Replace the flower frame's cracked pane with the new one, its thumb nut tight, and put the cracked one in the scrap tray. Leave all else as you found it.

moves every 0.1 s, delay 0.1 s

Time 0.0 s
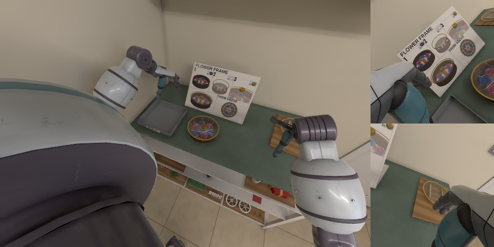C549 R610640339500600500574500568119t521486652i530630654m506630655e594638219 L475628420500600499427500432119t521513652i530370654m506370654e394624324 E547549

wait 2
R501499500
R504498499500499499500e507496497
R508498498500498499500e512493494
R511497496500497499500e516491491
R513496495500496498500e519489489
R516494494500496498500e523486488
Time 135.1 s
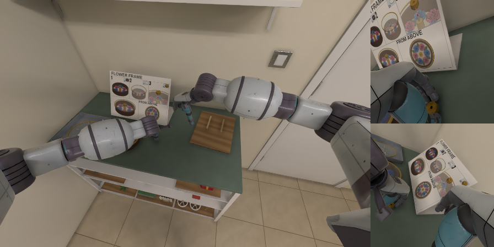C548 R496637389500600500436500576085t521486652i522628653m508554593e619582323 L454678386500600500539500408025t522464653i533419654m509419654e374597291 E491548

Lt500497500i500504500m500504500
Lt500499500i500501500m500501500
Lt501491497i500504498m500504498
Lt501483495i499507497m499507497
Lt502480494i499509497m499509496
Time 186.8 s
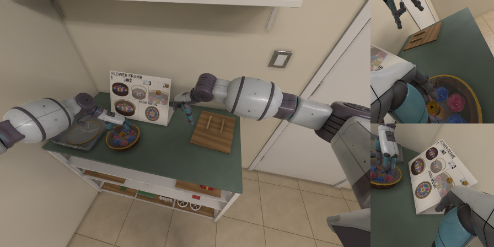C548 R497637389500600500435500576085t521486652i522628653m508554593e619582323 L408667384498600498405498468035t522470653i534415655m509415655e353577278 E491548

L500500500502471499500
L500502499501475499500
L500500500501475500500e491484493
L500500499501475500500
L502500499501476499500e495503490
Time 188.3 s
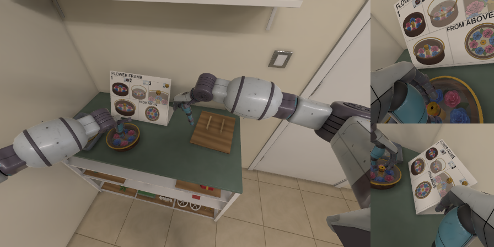C548 R496637389500600500435500576085t521486652i522628653m508554593e619582323 L407667384502600500550499414035t522470653i534414655m509414655e353590268 E491548

L501500500499469502500
hold
L500500499499498502500
hold
hold
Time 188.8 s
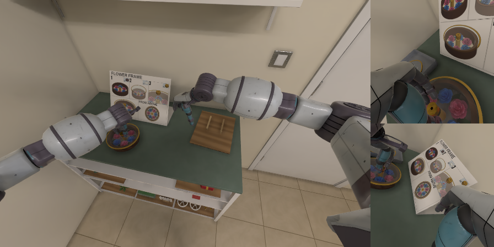C548 R496637389500600500435500576085t521486652i522628653m508554593e619582323 L407667384501600501585500447035t522470653i534414655m509414655e362597276 E491548

L500501500
hold
hold
hold
hold
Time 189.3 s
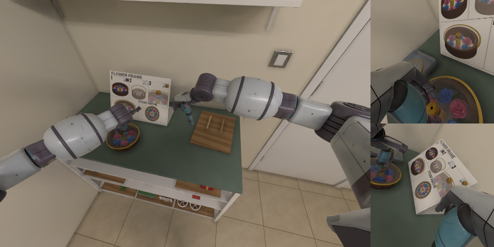C548 R496637389500600500435500576085t521486652i522628653m508554593e619582323 L407667384500600500585500447035t522470653i534414655m509414655e362597276 E491548

hold
Lt500498501i500505500m500504500
Lt500494501i500506500m500506500
Lt500491501i500506500
Lt500495500i500506500m500506500
Lt500499499i500502499m500501499
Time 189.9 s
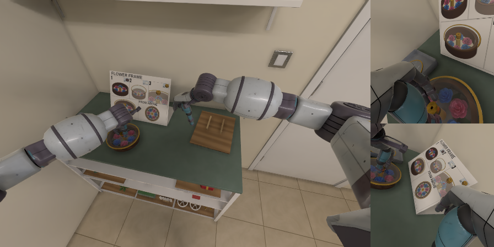C548 R496637389500600500435500576085t521486652i522628653m508554593e619582323 L407667384500600500585500447025t522465654i534420655m509420655e362597276 E491548

Lt500495498i500503499m500502499
L500500500500512500500t501488497i499505498m499504498
L500500500500534500500t501482495i499508498m499507497e476482480
L499500499500550500500t502481494i499508497m499508496
L498500499500555499500t501481494i499508498m500509497
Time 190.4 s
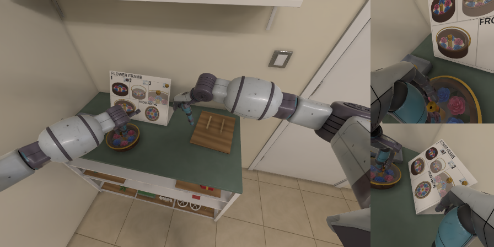C548 R496637389500600500436500576085t521486652i522628653m508554593e619582323 L408667384499600500571500430018t522461653i533424654m508423654e357594273 E491548

L499500499500551498500e474473476
L499499500501544498500m500509497
L499500500500539498500
L500500500500534499500e491477500
L500500500500529499500t499484495i498507498m500508497e494471507
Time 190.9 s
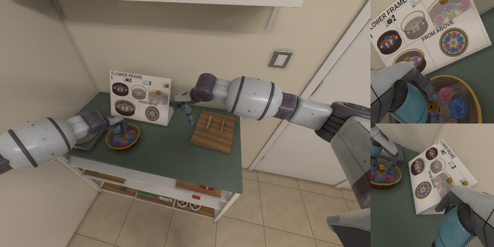C548 R496637389500600500436500576085t521486652i522628653m508554593e619582323 L408667384499600499493499400016t523460653i534425654m508423654e346582263 E491548

L499500500500526499500e497471511
L499500500500525499500e499476512
L499500500500524499500
L498500501499524499500
L498500501499525500500
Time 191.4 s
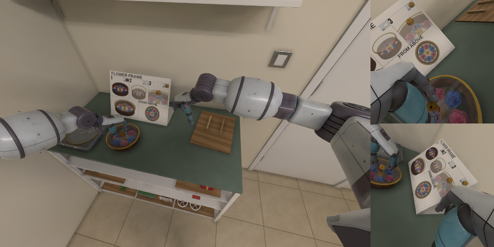C548 R496637389500600500435500576085t521486652i522628653m508554593e619582323 L408667383499600501446500416016t523460653i533424654m508423654e345570268 E491548

L499500501499526500500e508508510
L499501501499526500500t498485496
L499501501499529500500
L499501500499535500500
L500501501499540500500t498487496i499506498m500507497e524510531
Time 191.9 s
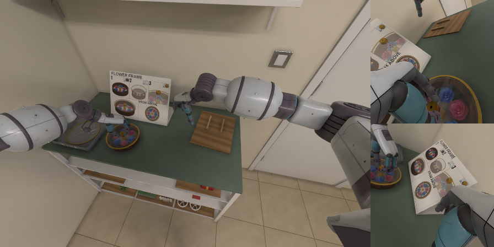C548 R496637389500600500436500576085t521486652i522628653m508554593e619582323 L408667384500600501413500450016t523460653i533424654m508423654e349575273 E491548

L500501501499547501500t497491497i499504498m500506497
L500501501498552501500i500504499m500505498
L501501501498555501500t498489497i499505499m500507498e546502551
L501501501498556502500t499483495i499508498m500510496
L501501500498556502500
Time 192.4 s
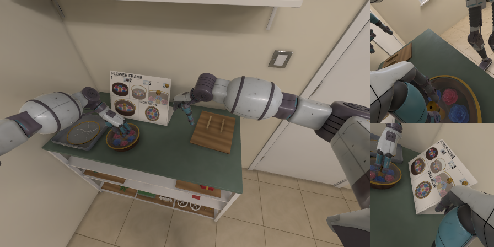C548 R497637389500600500436500576085t521486652i522628653m508554593e619582323 L407667384501600501406501534017t522461653i534424654m508423654e366579293 E491548

L501501500498556502500t499484495i499507498m500508496e544493539
L501500500499556502500t499485496i499505499
L501500500499554503500t498486496m500507497
L501500500498536502500t498487496i499504498e518492514
Lt498491497i499502499m500505498
